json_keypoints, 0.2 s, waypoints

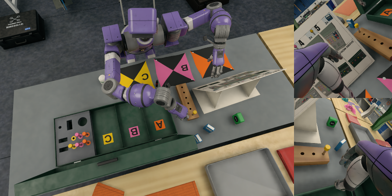R 606 64 148, -1 0 -100, 60 80 -1, 40, tips 15 20 124, 24 75 125, 6 75 125, -10 40 66. L 380 359 151, 0 0 -100, -98 17 0, 96, tips 15 12 123, 21 -106 124, 4 -106 125, -13 -107 122. Base. Camera 815 -153 1022, -37 8 -93, 26 97 -2
{"right": {"points": [606.5, 64.5, 268.3, 587.5, 40.1, 148.6, 623.8, 88.0, 148.1], "thumb": [15.2, 19.5, 124.5], "index": [23.7, 74.6, 125.4], "middle": [6.4, 74.6, 125.0], "ring": [-9.9, 40.2, 65.6]}, "left": {"points": [379.8, 359.6, 271.3, 322.7, 369.4, 151.3, 437.0, 349.2, 151.4], "thumb": [15.1, 12.0, 123.1], "index": [21.1, -105.7, 124.2], "middle": [4.0, -106.2, 125.3], "ring": [-12.5, -106.9, 121.5]}, "base": [0.0, 0.0, 0.000]}

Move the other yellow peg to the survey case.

{"right": {"points": [607.3, 117.0, 261.6, 591.3, 91.1, 141.6, 623.1, 142.2, 141.5], "thumb": [15.3, 20.0, 124.5], "index": [23.9, 73.9, 125.0], "ring": [-9.9, 40.2, 65.7]}, "left": {"points": [379.7, 359.8, 271.6, 322.8, 369.5, 151.5, 437.0, 349.3, 151.7]}, "base": [-0.2, 0.1, 0.000]}
